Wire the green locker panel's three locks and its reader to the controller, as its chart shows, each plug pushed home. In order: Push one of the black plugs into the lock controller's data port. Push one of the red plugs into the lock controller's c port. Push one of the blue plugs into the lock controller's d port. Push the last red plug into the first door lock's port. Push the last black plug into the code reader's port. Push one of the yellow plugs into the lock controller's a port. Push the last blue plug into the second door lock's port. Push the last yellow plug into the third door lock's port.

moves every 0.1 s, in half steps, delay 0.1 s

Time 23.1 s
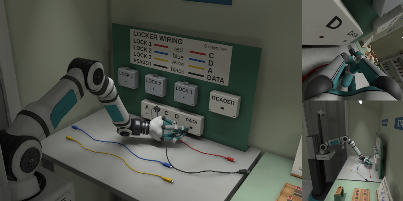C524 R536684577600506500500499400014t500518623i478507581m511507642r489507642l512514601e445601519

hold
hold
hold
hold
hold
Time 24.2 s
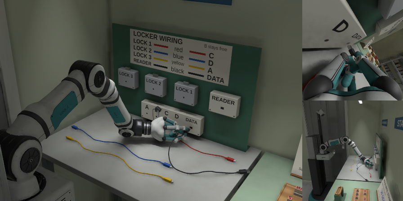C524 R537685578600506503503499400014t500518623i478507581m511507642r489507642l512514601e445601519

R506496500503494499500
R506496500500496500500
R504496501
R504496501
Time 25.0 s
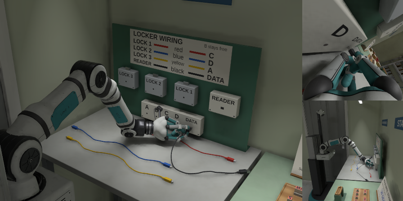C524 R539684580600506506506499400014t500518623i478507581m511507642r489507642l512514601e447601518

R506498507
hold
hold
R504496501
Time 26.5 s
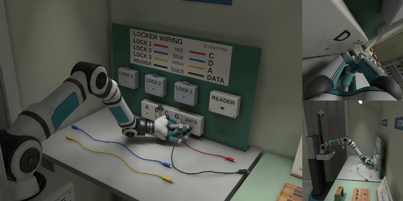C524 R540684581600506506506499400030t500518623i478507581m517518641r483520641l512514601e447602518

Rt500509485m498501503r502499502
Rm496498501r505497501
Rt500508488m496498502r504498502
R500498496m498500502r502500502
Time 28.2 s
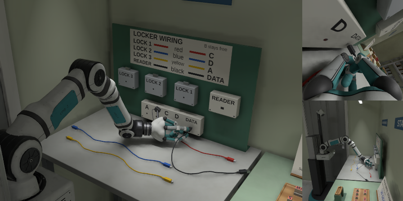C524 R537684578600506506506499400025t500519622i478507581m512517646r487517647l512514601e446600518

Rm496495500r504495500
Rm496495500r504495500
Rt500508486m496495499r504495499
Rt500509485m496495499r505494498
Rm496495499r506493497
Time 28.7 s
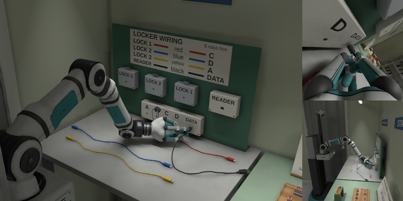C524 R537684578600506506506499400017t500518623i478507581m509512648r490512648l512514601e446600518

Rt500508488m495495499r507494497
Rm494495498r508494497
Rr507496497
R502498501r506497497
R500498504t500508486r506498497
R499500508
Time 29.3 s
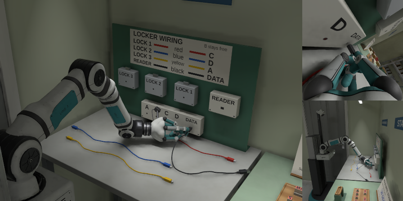C524 R537684578600506506506499400013t500518623i478507581m509510649r492509648l512514601e446600518

R498500510
R502498511
R505496510
R508498507t500508488
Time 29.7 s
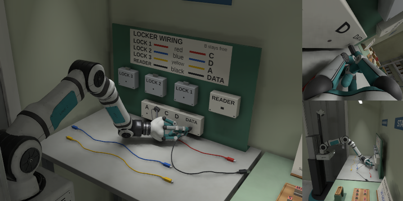C524 R536684579600506506506500400014t500518623i478507581m509511650r492510648l512514601e445601519

R512498509t500508487
R511496511m495494496r506495496
Rt500509485m495493496
R507496505t500509483
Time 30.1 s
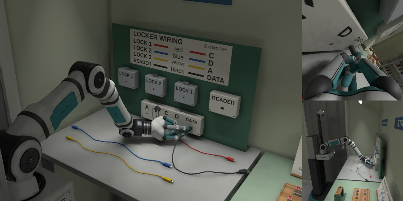C524 R537685581600506505506499400015t500518623i478507581m509512650r492511648l512514601e445602519

Rt500509484r505495497
hold
hold
R500496494
R496496488
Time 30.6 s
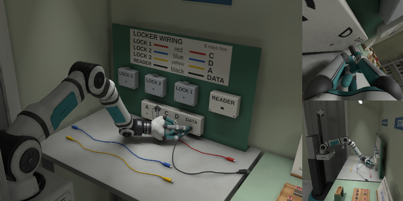C524 R537684581600506505505499400016t500519622i478507581m509512650r492511648l512514601e445602519

R496496488t500509486m495495497
R498496493t500509485m496498499r504500499
Rm498501500
Rt500508488m498502500r505501499
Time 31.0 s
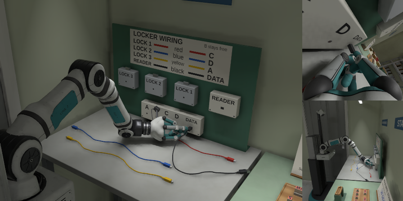C524 R536684579600506506506499400010t500519622i478507581m507507648r492507647l512514601e445600519

hold
Rm498501500
Rm504505500r496505500
Rt500508486
Rt500509485
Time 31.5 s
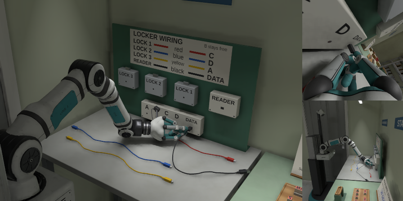C524 R536684579600506506506500400014t500518623i478507581m509510648r490510647l512514601e445600518

Rm504505500r496505500
Rt500508488m503505500r497506500
Rm503506500r498506500
Rt500508488m503506500r498507500
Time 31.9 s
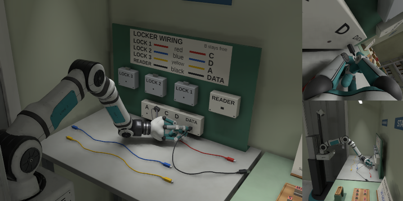C524 R536684579600506506506499400023t500519623i478507581m513515647r487515646l512514601e445600518

Rm503506499r498506500
Rt500508486
Rt500508485
hold
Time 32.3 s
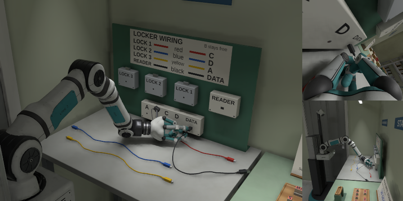C524 R536684579600506506506499400030t500519622i478507581m515521646r485520646l512514601e445600518

Rt500508488
hold
R490494498
R473488502
R457478490t500508486
R444472461t500509485
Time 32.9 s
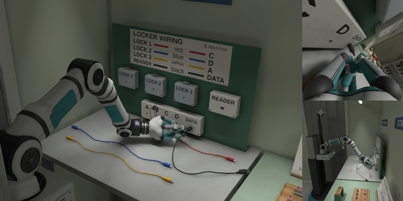C524 R533683580600506506506499400031t500519623i478507581m516521647r485521646l512514601e444599519

R439468436499500502500t500509483
R437470420500498506500t500509484
R440476434500490517500t500508487
R450480470501482530500t500508488
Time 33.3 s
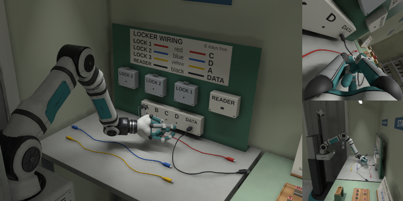C524 R518677566599510509509499400031t500519622i478507581m516521647r485521646l512513601e436580512

R460486499501478541500
R465490512502476544500
R468490516503476542500t500508486
R469490518503476542500t500509485
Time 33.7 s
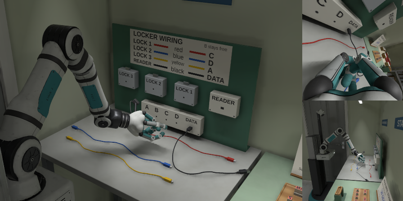C524 R510675566591534524524505403031t500519623i478507581m516521647r485521646l512514601e432567502

R469492518503476542500
R470492521504476540500t500508488
R472490521503476537500
R472490523503476537500t500508488
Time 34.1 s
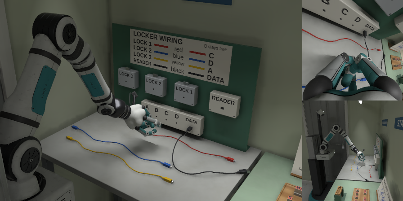C524 R501674572568560541539518410031t500519623i478507581m516521647r485521646l512514601e430556488

R472490521503476537500
R472494517501476537500t500508486
R476492517502478529500t500508485
R484494513503482520500
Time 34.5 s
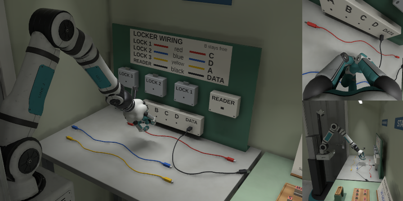C524 R495673577544574551547529417031t500519623i478507581m516521647r485521646l512514601e431553484

R489498506501488515500t500508488
R492496505499490513500l506496493
R490496509499490513500
R487498510501488515500i502499510
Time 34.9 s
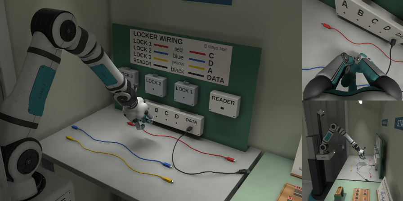C524 R491673580528578556552537423031t500519623i478507581m516521647r485521646l512513601e433554483

R482496512500482522500t500508486
R476496517501474530500t500509485
R472496521500470532500t500509484
R472496523500468532500
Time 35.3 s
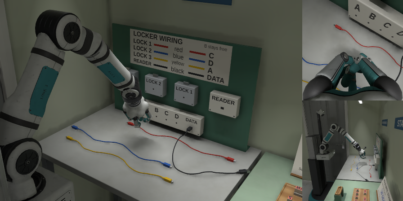C524 R485672584504581558555547431031t500519623i479507581m516521647r485521646l512513601e438556485

R472494523500466532500t500508488
R475494527500466532500
R478500534499464530500
R483510543498464527500
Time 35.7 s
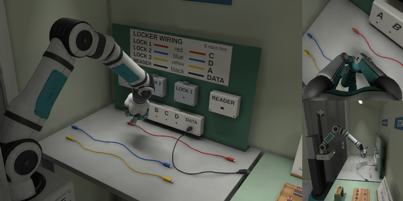C524 R479672589474579555558558443031t500519623i479507581m516521647r485521646l512513601e444562489

R500528556499474519500t500508486
R512542563500486511500t500508485
R514538553
R510524534t500508488
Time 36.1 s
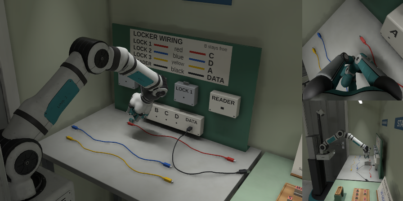C524 R478679603452575546559566454031t500519622i479507581m516521647r485521646l512513601e454583504

R505508515l506496494
hold
R501498498
Rt500508486
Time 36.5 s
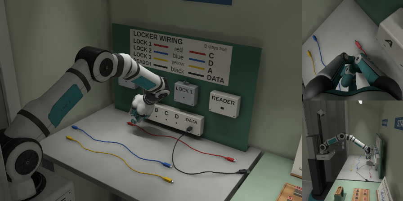C524 R479681606452574547559566454031t500519623i479507581m516521647r485521646l512513601e455586505

hold
Rt500509484
hold
Rt500508488
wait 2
R495506513t500508487
R489514528502500501500t500508486
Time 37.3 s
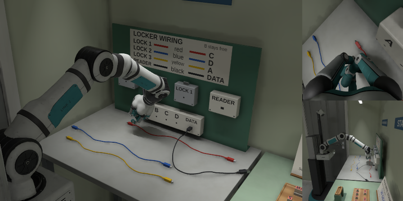C524 R479681606453574547559566454031t500519623i479507581m516521647r485521646l512513601e455586505

R483520534t500509485
R483520532
R487522523t500508488
R493524512503502499500
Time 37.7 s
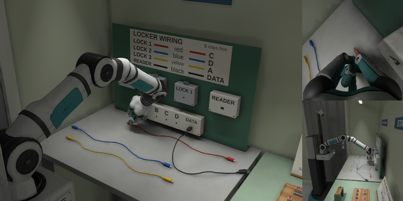C524 R476686614452574547559567455031t500519622i479507581m516521647r485521646l512513601e454592509

R498520506t500508488
R499514502
R501506498500500500500t500508486
Rt500508485
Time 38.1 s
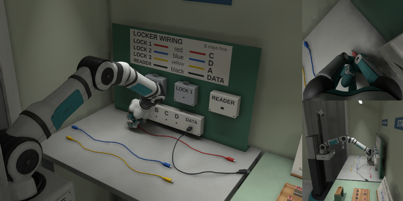C524 R475691615453574548559567455031t500519623i479507581m516521647r485521646l512513601e454595511

hold
Rt500508488
Rm496495500r504495500
Rm495493498r505493498
Rm494491496r506492496
Rt500508486m493491495r507491495
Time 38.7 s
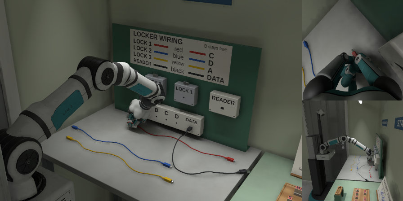C524 R475691615453574548559567455023t500519623i479507581m512517646r488516646l512513601e454595511

Rm494492496r506492496
Rt500509484m492493495r507493496
Rm491495496r508496497
Rt500508488m491497497r508499498
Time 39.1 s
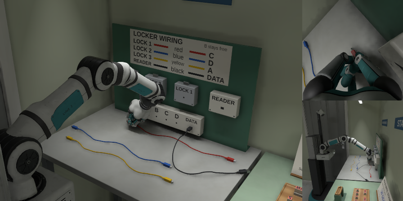C524 R475691615453574548559567455015t500519622i479507581m511510643r489509643l512513601e454595511

Rr508501498
Rm491497496
Rr507502499
hold
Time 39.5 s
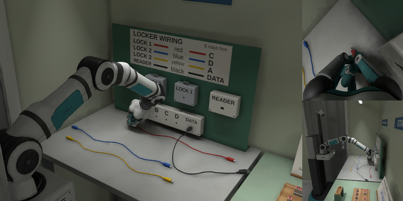C524 R475691615453574548559567455015t500519623i479507581m511510645r490507642l512513601e454595511

hold
Rt500509484m503505500r497505500
Rr497505500
Rt500508488m503505500r497505500
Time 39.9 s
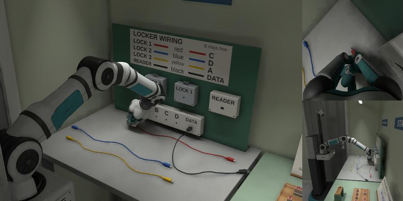C524 R475691615453574548559567455017t500519622i479507581m511512644r489510643l512513601e454595511

Rm503505499r497506499
Rm504508501r497507501
Rm502506502r497509503
Rt500508486m501504503r498506504
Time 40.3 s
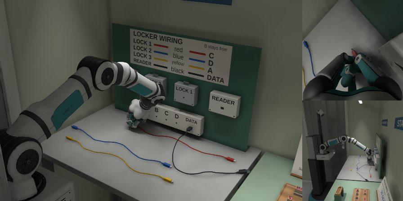C524 R475691615453574548559567455026t500519623i479507581m515517644r486515642l512513601e454595511

Rt500508485
hold
Rt500508488
Rr501500500
hold
R499494497
R500482494t500508486
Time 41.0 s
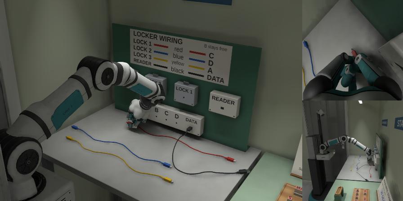C524 R475691615453574548559567455032t500519623i479507581m516521647r484521646l512513601e454595511

R503468486
R512460470t500509484
R517464457
R518472460t500508488
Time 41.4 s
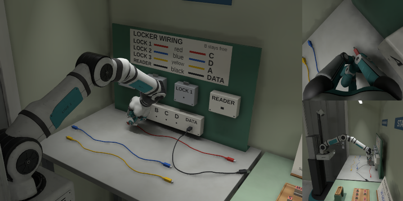C524 R476685612453574548559567455032t500519622i479507581m516521647r485521646l512513601e454590509

R513482471
R506490485
R502496494
Rt500508486
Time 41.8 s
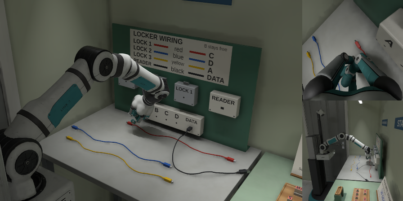C524 R479681606453574548559567455032t500519623i479507581m516521647r485521646l512513601e454585505

Rt500508485
hold
Rt500508488
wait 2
R495506513
R489512528t500508486
R485520533497502501500
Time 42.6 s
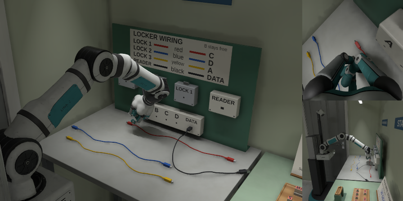C524 R478682608453574548559567455032t500519623i479507581m516521647r485521646l512513601e454588507

R485520533t500509484
R488522525
R494522515t500508488
R497520507
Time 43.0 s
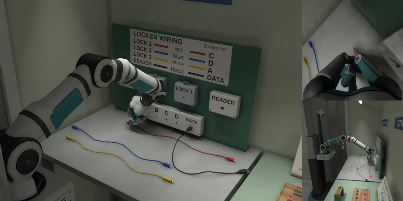C524 R476687615453574547558567453032t500519622i479507581m516521647r485521646l512513601e454593510

R499516502
R501508498
Rt500508486
Rt500508485
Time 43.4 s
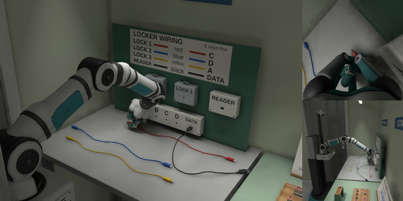C524 R476691616453574547558567453032t500519623i479507581m516521647r485521646l512513601e454596511

hold
Rt500508488
hold
Rm496495500r504495500
Rm494492497r506492497
Rt500508486m493491496r506492497
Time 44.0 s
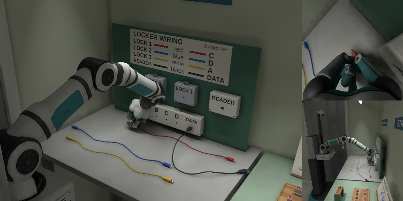C524 R476691616453574548558567453028t500519623i479507581m514519647r486519646l512513601e454596511

Rm493491495r506491496
Rt500509484m493491495r506492496
Rm491492494r507492495
Rt500508488m491496495r507496496
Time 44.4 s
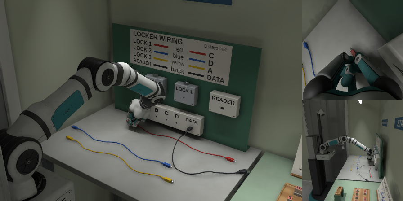C524 R476691616453574547558567453015t500519622i479507581m510508642r488510644l512513601e454596511

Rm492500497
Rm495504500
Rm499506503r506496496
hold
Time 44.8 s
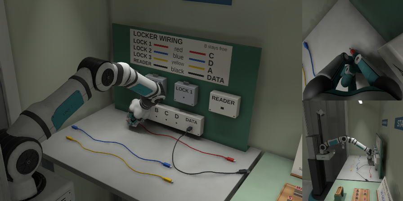C524 R476691616453574547558567453012t500519623i479507581m506504639r489512644l512513601e454596511

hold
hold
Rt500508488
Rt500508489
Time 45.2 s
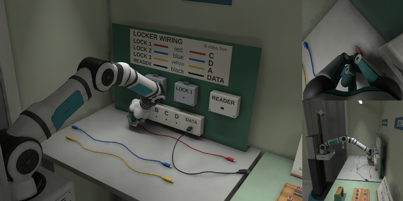C524 R476691616453574548558567453012t500519623i479507581m507510642r493507641l512513601e454596511

Rm506508504r495508505
Rt500508488m506508503r494510505
Rt500508487m506508503
Rt500508486m506508503r495508503
Rt500508486m506509503r496506502
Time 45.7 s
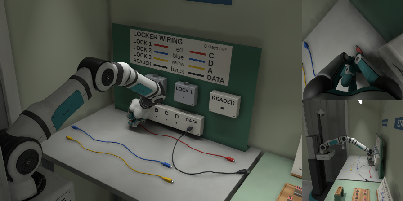C524 R476691616453574548558567453023t500519623i479507581m511515644r488516645l512513601e454596511

Rt500508489m507510504r497504501
Rm507512504
Rm506512505
Rt500508488m506513505
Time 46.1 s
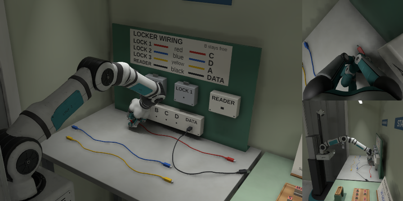C524 R475690616453574548558567454029t500519623i479507581m513518645r485521647l512513601e454596511

Rt500508487
Rt500508485m506513504
Rt500508486
Rt500507489
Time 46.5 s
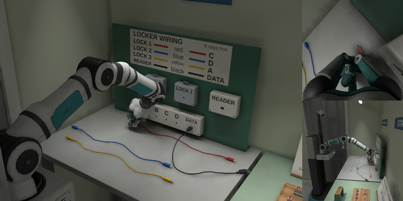C524 R475690616453574548558567454029t500519623i479507581m513518645r485521647l512513601e454596511

hold
R501498496t500508488m507512504
R501482492
R503468482t500508487m508511504
